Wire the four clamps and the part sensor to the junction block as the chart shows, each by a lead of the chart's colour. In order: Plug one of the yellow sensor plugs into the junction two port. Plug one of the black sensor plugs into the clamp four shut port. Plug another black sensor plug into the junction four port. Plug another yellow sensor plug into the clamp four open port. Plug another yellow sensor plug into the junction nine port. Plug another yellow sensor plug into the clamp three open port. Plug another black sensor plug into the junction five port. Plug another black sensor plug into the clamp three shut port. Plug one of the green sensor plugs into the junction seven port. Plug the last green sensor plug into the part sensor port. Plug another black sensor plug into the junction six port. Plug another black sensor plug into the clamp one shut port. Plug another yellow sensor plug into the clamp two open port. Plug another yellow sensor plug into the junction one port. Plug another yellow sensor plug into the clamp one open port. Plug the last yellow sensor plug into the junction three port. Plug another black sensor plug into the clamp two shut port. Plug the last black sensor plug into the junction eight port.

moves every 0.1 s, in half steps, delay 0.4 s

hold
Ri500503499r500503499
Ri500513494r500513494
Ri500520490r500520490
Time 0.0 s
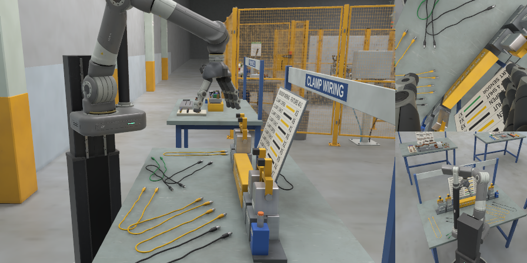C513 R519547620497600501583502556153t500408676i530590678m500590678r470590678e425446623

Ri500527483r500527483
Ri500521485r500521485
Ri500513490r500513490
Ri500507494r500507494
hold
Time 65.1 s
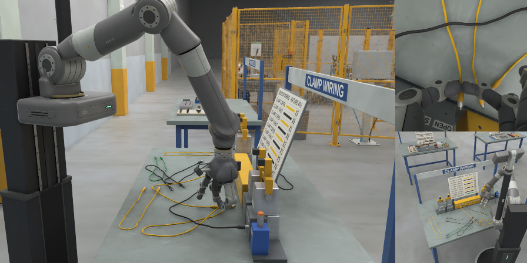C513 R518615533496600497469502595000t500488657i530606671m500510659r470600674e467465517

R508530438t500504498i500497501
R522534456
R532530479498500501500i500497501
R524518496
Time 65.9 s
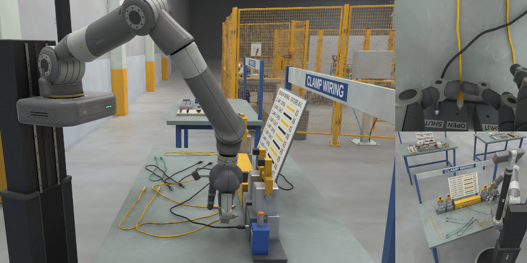C513 R520619510492600498495501600000t500488657i530595676m500510660r470595676e465473507

hold
hold
hold
hold
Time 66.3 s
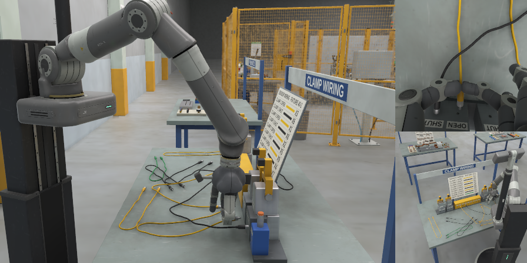C513 R521619510492600498495502600000t500488657i530595676m500510660r470595676e465473507

hold
hold
hold
hold
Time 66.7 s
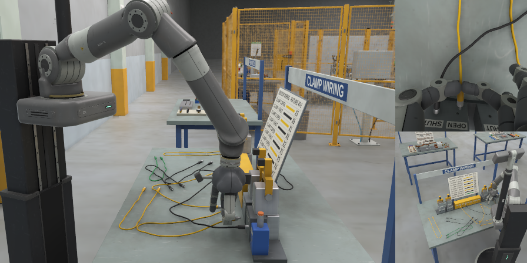C513 R521619510492600498495502600000t500488657i530595676m500510660r470595676e465473507

R502502499t500508496i500503499m500488493r500503498
R506504498t500512493m500482489
R509504496i500501500m500481488r500501499
R509504496t500512492i500498501
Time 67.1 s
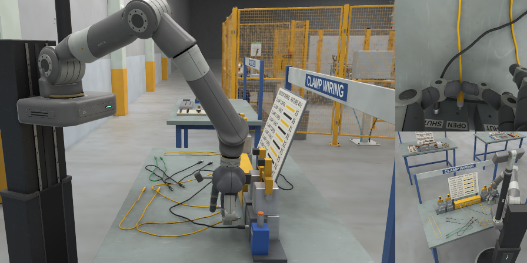C513 R521619510492600498495502600000t500488657i530595676m500510660r470595676e465473507

R510504498m500480487r500498501
R510504498
R509502500
R509502500
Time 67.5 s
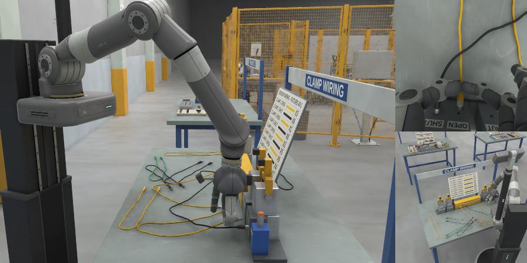C513 R522620509492600498495502600000t500489658i530597675m500510660r470597675e466475507

R509502500
R507502501
R507502501
R506502499
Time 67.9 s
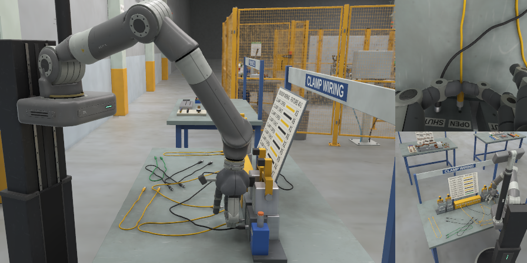C513 R524620509492600498495502600000t500489658i530596676m500510660r470595676e467476507

R506502499
R503498501502498495500
R503494501503498492500
R502490504501498493500
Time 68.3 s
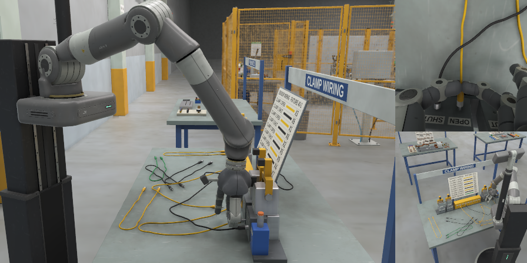C513 R525620509492600498495502600000t500489658i530596676m500510660r470595676e467477508

R502490504500498491500
R504490505500498491500
R505488502500498491500
R507490501
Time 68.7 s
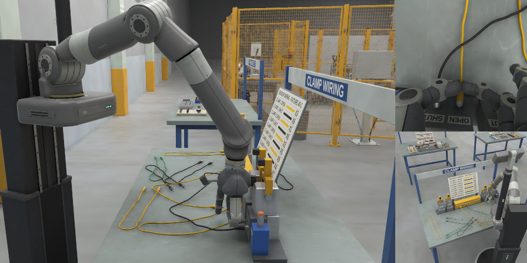C513 R525620509495600498494501600000t500489658i530596676m500510660r470595676e466475507

R512494502
R515496500
R518494501
R520492500
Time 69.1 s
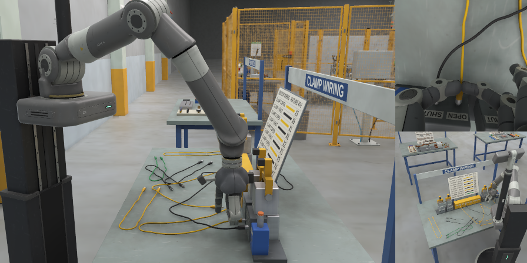C513 R525618510501600498493502600000t500489658i530596676m500510660r470595676e465473506

R520494500
hold
hold
R511494500
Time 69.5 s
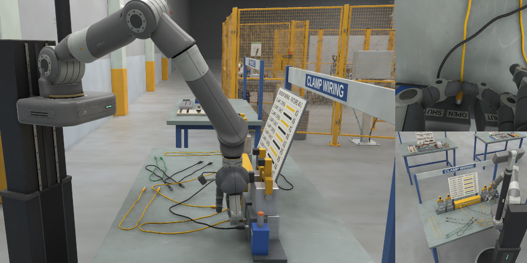C513 R527618510501600499493502600000t500488658i530596676m500510660r470595676e465474506

R506494499
R502494499
R500494500
R498496501
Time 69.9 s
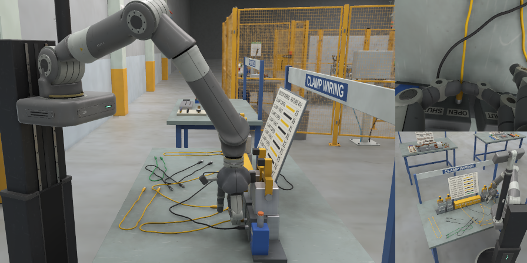C513 R527619510500600499493501600000t500489658i530596676m500510660r470595676e465474506

Rt500514491i500499500m500480487
R500496500
hold
hold
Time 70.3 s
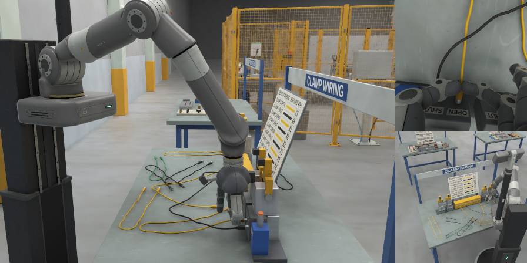C513 R527618510501600498493502600000t500488658i530596676m500509660r470595676e465473506

hold
hold
hold
hold
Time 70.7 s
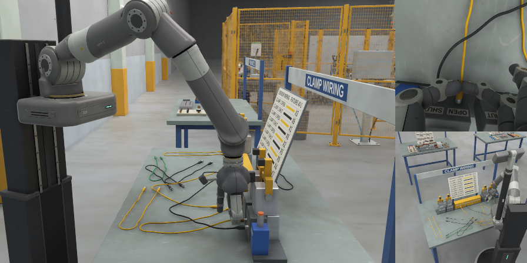C513 R527618510501600498493502600000t500489659i530595676m500510660r470595676e465473506

hold
hold
hold
hold
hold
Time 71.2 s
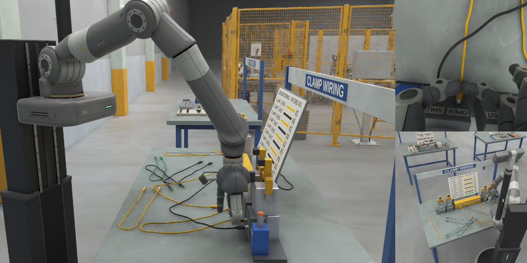C513 R527618510501600498493502600000t500489659i530595676m500510660r470595676e465473506

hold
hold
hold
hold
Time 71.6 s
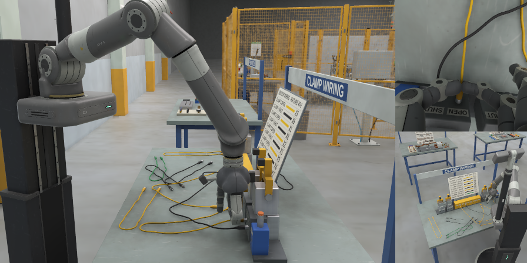C513 R527618510501600498493502600000t500489659i530595676m500510660r470595676e465473506

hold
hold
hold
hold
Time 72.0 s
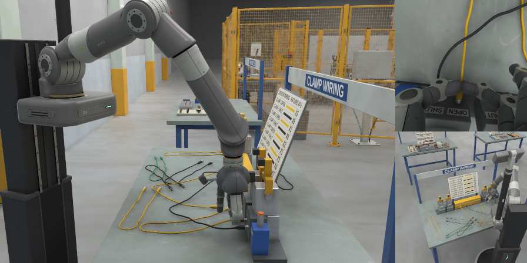C513 R527618510501600498493502600000t500489659i530595676m500510660r470595676e465473506

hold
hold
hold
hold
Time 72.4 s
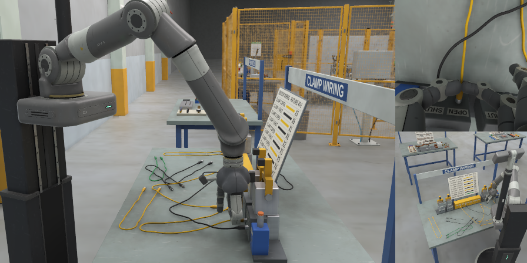C513 R527618510501600498493502600000t500489659i530595676m500510660r470595676e465473506

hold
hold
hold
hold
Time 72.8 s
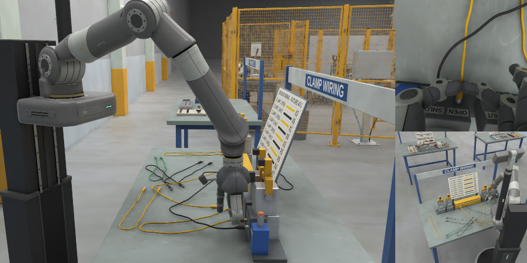C513 R527618510501600498493502600000t500489659i530595676m500510660r470595676e465473506

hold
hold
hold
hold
